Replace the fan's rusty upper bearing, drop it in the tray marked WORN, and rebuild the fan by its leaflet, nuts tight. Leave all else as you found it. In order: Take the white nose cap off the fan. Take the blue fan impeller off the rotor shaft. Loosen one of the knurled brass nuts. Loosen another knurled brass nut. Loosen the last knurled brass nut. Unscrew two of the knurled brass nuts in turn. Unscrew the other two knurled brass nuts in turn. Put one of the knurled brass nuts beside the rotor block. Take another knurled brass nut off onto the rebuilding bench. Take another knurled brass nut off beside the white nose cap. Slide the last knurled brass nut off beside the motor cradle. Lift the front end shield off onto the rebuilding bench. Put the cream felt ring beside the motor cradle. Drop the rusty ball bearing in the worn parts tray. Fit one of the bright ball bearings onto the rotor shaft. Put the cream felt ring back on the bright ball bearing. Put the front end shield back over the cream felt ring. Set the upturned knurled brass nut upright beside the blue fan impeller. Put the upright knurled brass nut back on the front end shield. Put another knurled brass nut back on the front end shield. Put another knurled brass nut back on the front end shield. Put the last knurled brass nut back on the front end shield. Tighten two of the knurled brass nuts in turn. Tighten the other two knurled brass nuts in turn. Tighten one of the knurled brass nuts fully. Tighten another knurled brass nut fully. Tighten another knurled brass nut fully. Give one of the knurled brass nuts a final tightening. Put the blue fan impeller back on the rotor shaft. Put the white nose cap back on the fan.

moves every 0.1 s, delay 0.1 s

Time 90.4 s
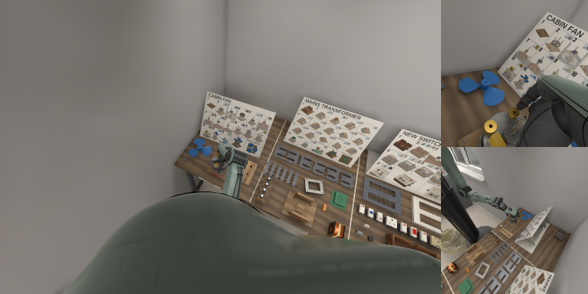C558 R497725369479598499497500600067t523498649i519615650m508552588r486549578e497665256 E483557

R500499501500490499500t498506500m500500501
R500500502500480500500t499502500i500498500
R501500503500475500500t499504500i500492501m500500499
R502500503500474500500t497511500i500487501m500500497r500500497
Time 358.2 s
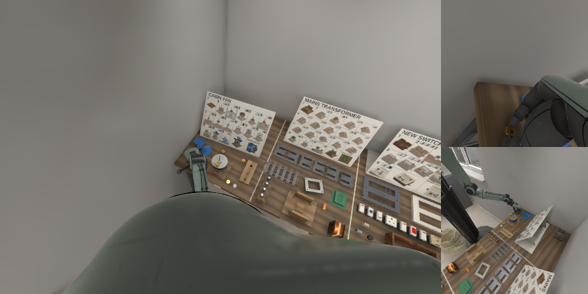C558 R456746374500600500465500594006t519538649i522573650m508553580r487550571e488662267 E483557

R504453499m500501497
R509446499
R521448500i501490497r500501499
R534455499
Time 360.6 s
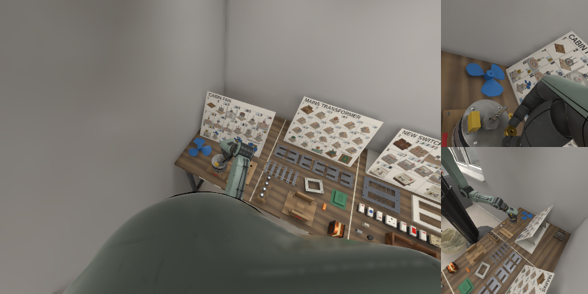C558 R507723373500600500463500593007t519538649i521573650m508554575r486551568e500663263 E483557

R500503500500512500500
R500501500500523500500
R500500500501527500500
R500500500501526499500t503512497
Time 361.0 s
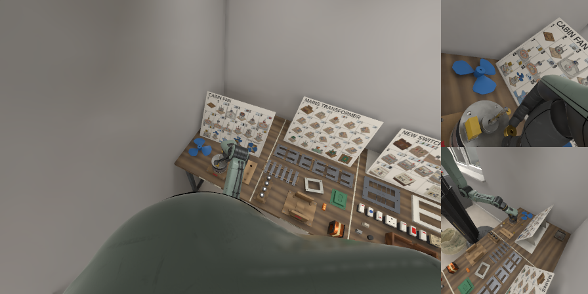C558 R507724373500600500485500599007t519538649i521573650m508554575r486551568e498664260 E483557

R500500500500526499500
R500501500500526500500
R500500500500524500500
R500500500500515500500
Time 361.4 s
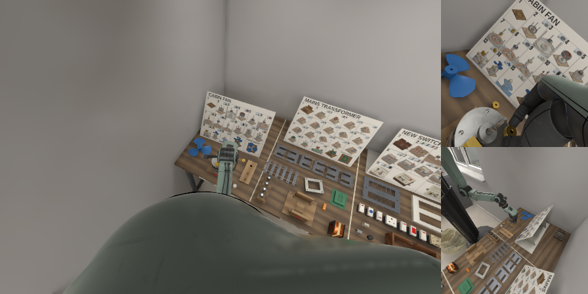C558 R507724372500600500524500597007t520538649i521573650m508554575r486551568e496665256 E483557

hold
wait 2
R500499500
R500498500
R500498500
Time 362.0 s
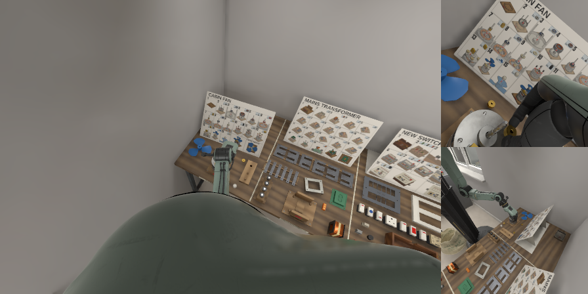C558 R507724372500600500533500595007t520538649i521573650m508554575r486551568e495665256 E483557

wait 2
R500500500
Rt501509497i501493498
R500500500t500503499i500498499
Rt500499500i500501500
hold
Rt500499500i500501500
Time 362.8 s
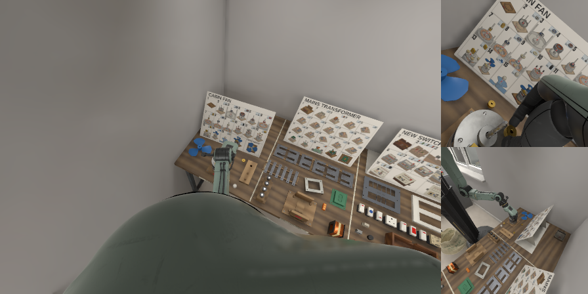C558 R507724372500600500533500595008t520537649i521574650m508554575r486551568e495665256 E483557

Ri500501500
Rt501497500i500503500
Rt501496500i500504500
Ri499503500m500500501r500500501
Rt499498500m500499506r500498506
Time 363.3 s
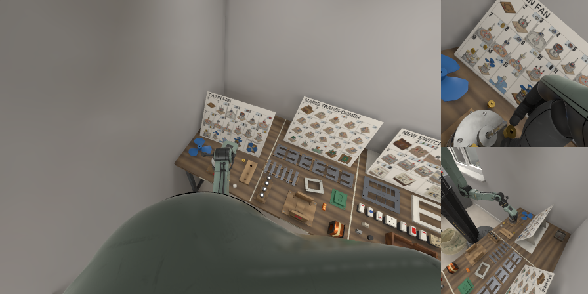C558 R507724372500600500533500595014t520533649i521578650m508554575r486551568e495665256 E483557

Rt499500500i499501500m500498509r500499506
R500499500m500499505r500499506
R500497500m500500507r500499506
R500487499m500500506r500499505
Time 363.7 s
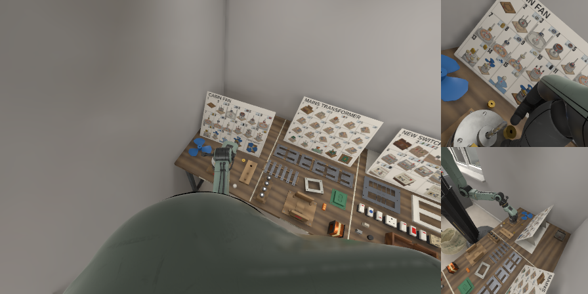C558 R507724372500600500533500595015t520532649i520580650m508552583r486550574e495665256 E483557

R500478496499501499500m500500506r500499504
R501484486497509496500
R502496475495518493500i500501500
R503508466493524491500r500500501
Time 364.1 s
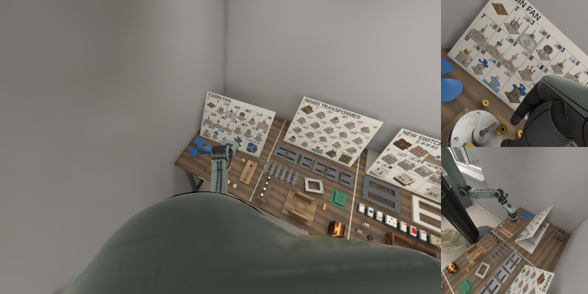C558 R507717368504600497542501591015t520532649i520580650m508552589r487549579e494665255 E483557

R503517463492526490500t500499500
R504522466492526489500
R504525471492524490500
R503526479495517493500
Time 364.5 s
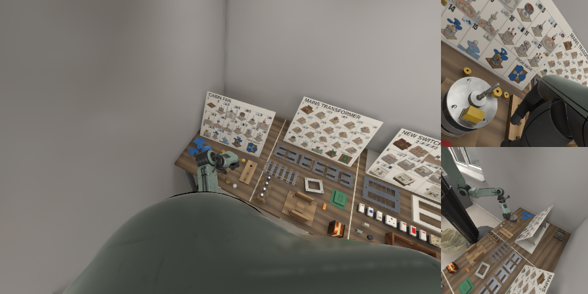C558 R510724352514598484573501568016t519532649i520581650m508552589r487549580e493665252 E483557

R502526487497508496500
R501527492
R500526495
R500519497
